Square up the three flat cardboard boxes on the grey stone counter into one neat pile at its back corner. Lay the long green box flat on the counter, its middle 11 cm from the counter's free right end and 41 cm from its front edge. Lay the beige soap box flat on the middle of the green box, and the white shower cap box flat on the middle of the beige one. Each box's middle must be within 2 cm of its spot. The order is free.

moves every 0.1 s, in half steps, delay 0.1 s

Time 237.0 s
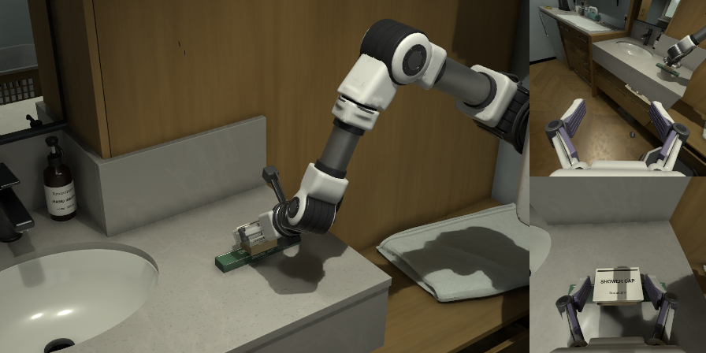C530 R499714572454559567582500557089e560616560 L601673433410534528525487596096e715612430

hold
hold
R514498483490500493500
R528498461478500486504
R540498440469500481500
R543502436466502478503
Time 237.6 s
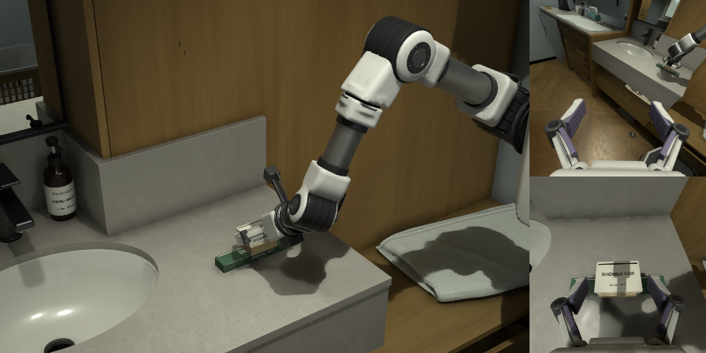C530 R502714568457565563582500557093e563613559 L601673433410534528525487596096e715612430

R532522454468502477500
R515542480471500480500
R495554509481500487500
R485548525
R488530521
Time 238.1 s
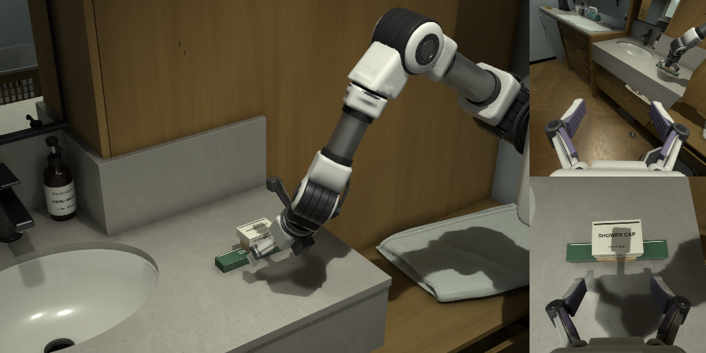C530 R507720559468583546583500556096e563611560 L601673433410534528525487596096e715612430

hold
hold
hold
hold
R492506512
